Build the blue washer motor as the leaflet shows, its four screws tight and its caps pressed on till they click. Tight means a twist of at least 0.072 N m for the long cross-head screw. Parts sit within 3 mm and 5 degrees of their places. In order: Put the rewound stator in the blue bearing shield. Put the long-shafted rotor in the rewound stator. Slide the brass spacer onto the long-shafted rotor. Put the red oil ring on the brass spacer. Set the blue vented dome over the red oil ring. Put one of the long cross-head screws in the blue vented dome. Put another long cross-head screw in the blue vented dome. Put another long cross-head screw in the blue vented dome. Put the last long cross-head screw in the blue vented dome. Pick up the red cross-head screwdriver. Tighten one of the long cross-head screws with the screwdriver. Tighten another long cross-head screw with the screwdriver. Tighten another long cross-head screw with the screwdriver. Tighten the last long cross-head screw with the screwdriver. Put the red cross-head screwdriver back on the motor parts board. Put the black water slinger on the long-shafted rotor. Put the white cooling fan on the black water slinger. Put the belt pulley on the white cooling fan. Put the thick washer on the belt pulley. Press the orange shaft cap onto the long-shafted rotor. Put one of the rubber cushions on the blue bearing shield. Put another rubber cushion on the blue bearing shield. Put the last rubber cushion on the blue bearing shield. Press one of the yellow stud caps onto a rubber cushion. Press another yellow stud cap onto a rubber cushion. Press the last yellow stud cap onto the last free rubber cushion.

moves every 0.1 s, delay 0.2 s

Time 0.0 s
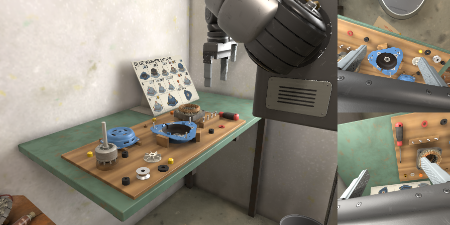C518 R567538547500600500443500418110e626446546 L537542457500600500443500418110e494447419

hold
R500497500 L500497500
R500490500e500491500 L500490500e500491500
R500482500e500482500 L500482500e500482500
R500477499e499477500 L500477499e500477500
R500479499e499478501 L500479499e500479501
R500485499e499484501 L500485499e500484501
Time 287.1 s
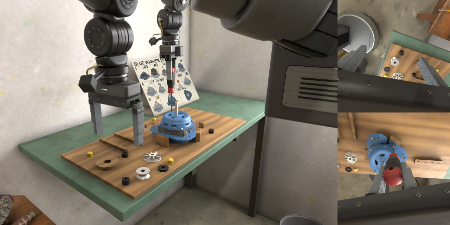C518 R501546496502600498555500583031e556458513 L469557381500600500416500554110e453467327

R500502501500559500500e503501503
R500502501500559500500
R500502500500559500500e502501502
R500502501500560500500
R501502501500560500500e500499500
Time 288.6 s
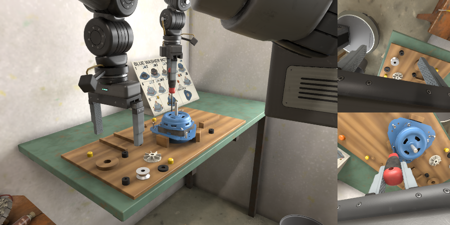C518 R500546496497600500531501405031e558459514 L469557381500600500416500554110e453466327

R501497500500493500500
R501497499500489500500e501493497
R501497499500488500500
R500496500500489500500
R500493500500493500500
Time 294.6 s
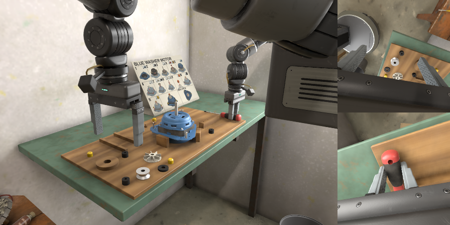C518 R573600531499600501432500427031e623496540 L469557381500600500416500554110e453467327

hold
hold
hold
R500494500
R500485499
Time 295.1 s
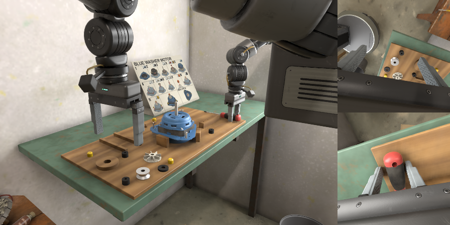C518 R574602531500600500433500426048e623497540 L469557382500600500416500554110e453467327

R496477495
R491472488499498500500
R482475477500494500504
R473484465500490499500e463492501
R466492456500488499500e449494501
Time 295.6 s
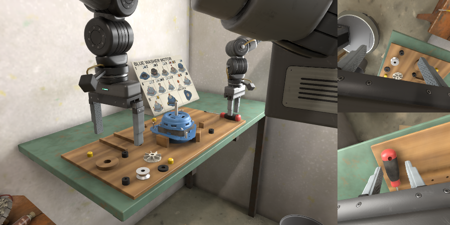C518 R569591524499600500437500423049e622493540 L469557381500600500416500554110e453466327

R464495453500488500500e442495497
R464495452500488500500
R466494453500488500500
R466494453499488500500
R466495453499488500500
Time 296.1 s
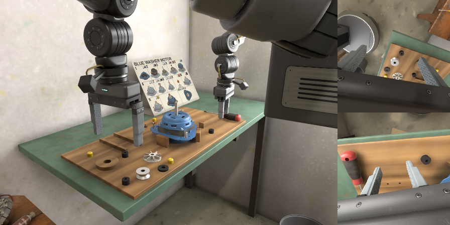C518 R553588503500600501453500412052e593491538 L469557381500600500416500554110e453466327

R464495453500488500500e438495476
R465495453500488500500
R465495453500488500500
R466495452499488500500
R465493454499488500500e452495462
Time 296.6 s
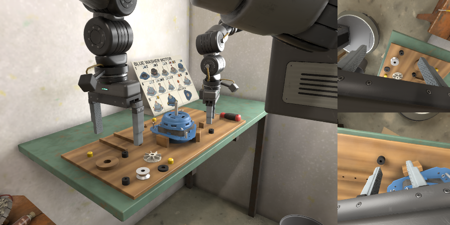C518 R533585476500600500474500403052e563490525 L469557381500600500416500554110e453466327

R466494454500488500500
R465495454500488501500
R464497452500488501500
R466503453500488500500
R466510454500489500500e467507453
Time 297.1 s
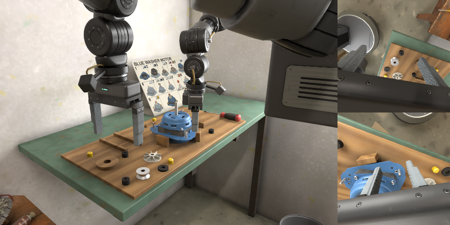C518 R515583453500600500495500400052e540488505 L469557381500600500416500554110e453466327

R467516456500489500500e472511453 Le500500499
R467519456500489501500e474514451
R469520458500489501500e479515452
R471519461499490501500
R476515469499492501500
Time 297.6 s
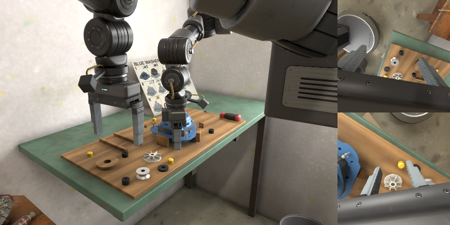C518 R501591432500600500513500401052e526494480 L469557381500600500416500554110e453466327

R484510480500494501500
R492505490
R497502496
hold
hold
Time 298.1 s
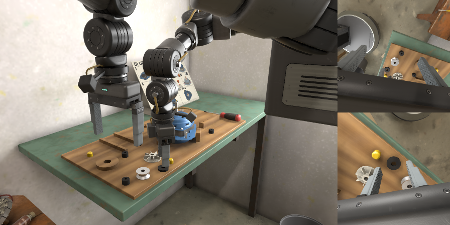C518 R493595422500600500522500402052e522498468 L469557381500600500416500554110e453466327

hold
R500507501
R500513501
R500517501
R500516500
R500510500
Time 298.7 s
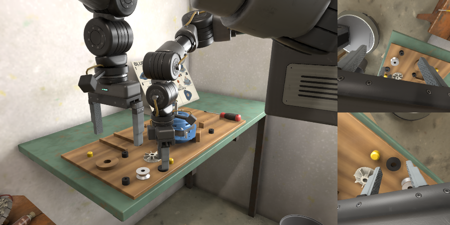C518 R493600422500600500522500402052e522501467 L469557381500600500416500554110e453466327

hold
hold
R500500501500500500496
hold
hold
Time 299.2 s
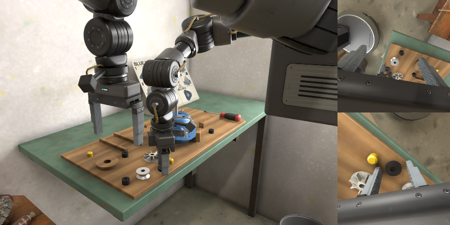C518 R493602422500600500522500402052e523503467 L469557381500600500416500554110e453466327

R500500500500500500496
hold
R500500499500500500496
hold
R500500500500500500496
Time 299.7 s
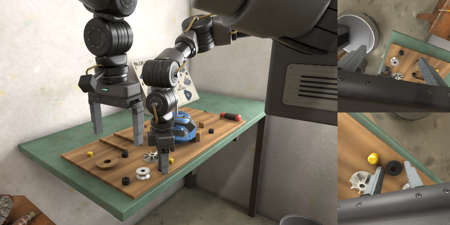C518 R493602423500600500522500402040e523503467 L469557381500600500416500554110e453466327

hold
R500500500500500500496
hold
R501500500500500500496
hold
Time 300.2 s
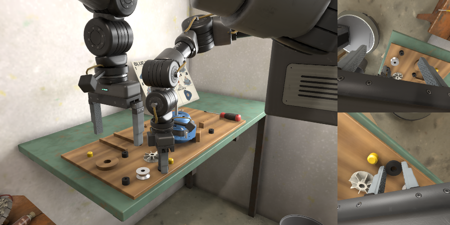C518 R493602422500600500522500402033e523503467 L469557381500600500416500554110e453466327

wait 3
R500488502
R501477505
R502469518
R505468531
R506468542
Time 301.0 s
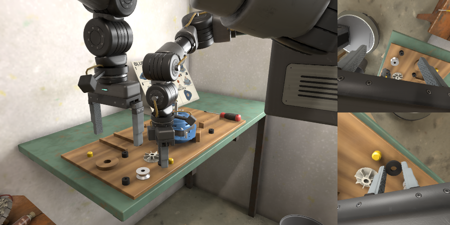C518 R493593427499600500522500402033e523498471 L469557381500600500416500554110e453466327

R507469545
R507469546
R507469546
R507469546e522472534
R507470545e523463528
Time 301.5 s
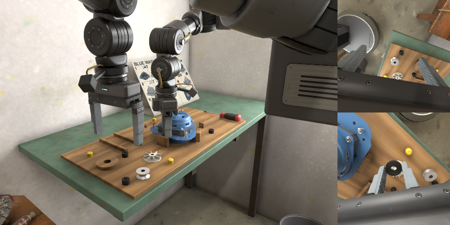C518 R497579448499600500522500402033e531486492 L469557381500600500416500554110e453466327

R507469546e525465527
R507469546e526470526
R507471547
R506475545
R504486531
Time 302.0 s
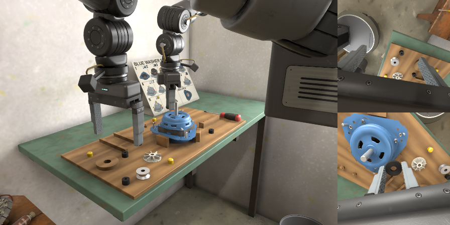C518 R500563471500600500522500402033e544470506 L469557381500600500416500554110e453466327

R502497514
R501503504
hold
R500502500
hold
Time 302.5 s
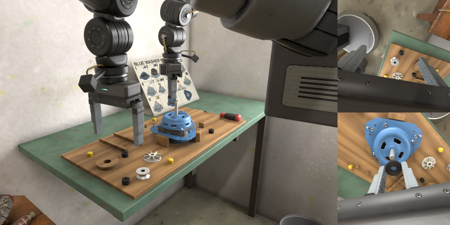C518 R501561479500600500522500402033e549468510 L469557381500600500416500554110e453466327

hold
hold
hold
R503501500
R506503501
R509505502
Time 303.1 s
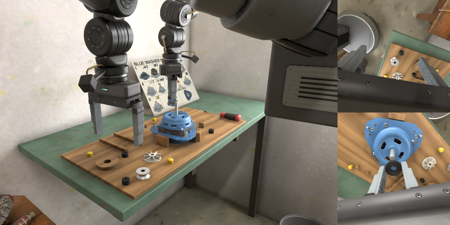C518 R501561479500600500522500402033e549469510 L469557381500600500416500554110e453466327

R510507502
R508508501
R503508501
R500506500
R500505500
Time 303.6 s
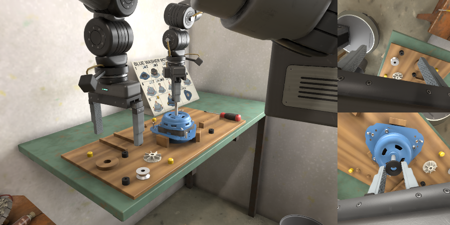C518 R505564480500600500522500402033e551471513 L469557381500600500416500554110e453466327

R500504500
hold
R500501500
hold
hold
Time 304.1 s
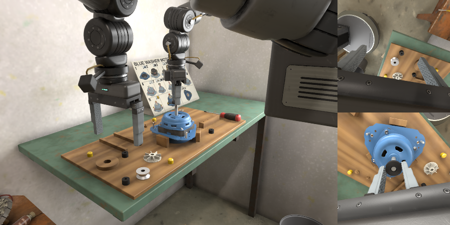C518 R505566480500600500522500402033e550472513 L469557381500600500416500554110e453466327

hold
R501504500
R501509500
R500517500
R500522500e495512498
R500523500
R500519500
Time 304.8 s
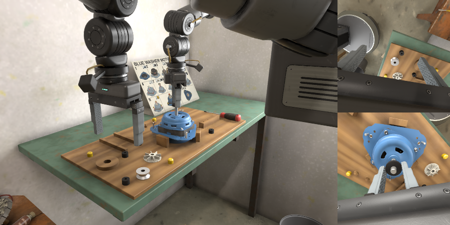C518 R505572480500600500522500402033e549476513 L469557381500600500416500554110e453466327

R500512500
R501507500
hold
hold
R500501500500500500515
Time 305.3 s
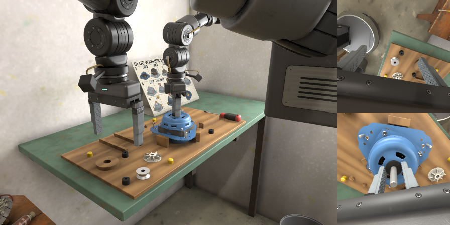C518 R505578480500600500522500402033e548480513 L469557381500600500416500554110e453466327

R500501500500500500508
hold
hold
R500498500
R500490499
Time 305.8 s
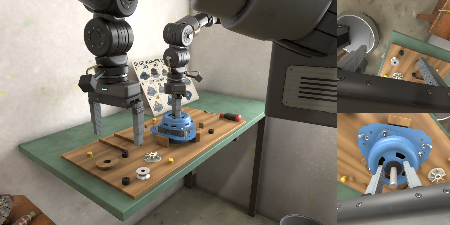C518 R505578480500600500522500402041e548480513 L469557381500600500416500554110e453466327

R501480499
R500468499
R499462497500500499539
R491469484
R484485470e481489477
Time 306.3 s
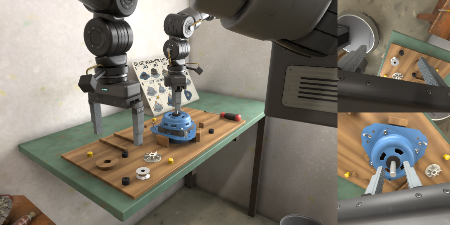C518 R504565479500600500522500402051e550473512 L469557381500600500416500554110e453466327

R479507461e472504470
R478524459e469517468
R479535460e469527467
R479538461e471530466
R480539462e474532465
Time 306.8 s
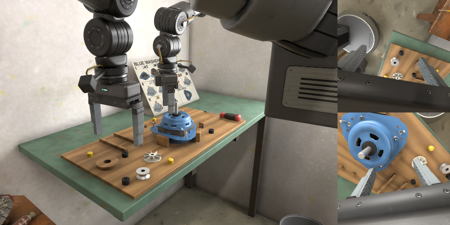C518 R495571462501600500522500402080e537476498 L469557381500600500416500554110e453466327

R480538462e477531464
R482535465e480528465
R484532469e484526466
R488523478e489519474
R493515486
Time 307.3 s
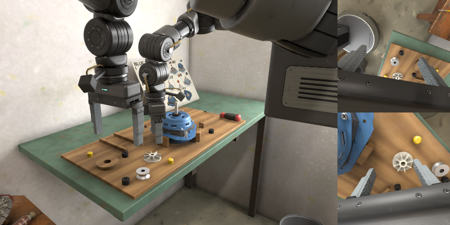C518 R485591442501600500522500402080e526491479 L469557381500600500416500554110e453466327

R497506494
R499502499500500501500
hold
hold
hold
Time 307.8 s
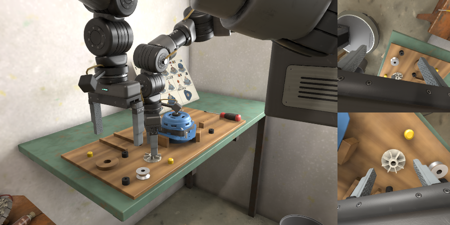C518 R483593440500600500522500402080e524495475 L469557381500600500416500554110e453466327

R500505500
R500511501
R500517500
R500518500
R500516500
R500511500
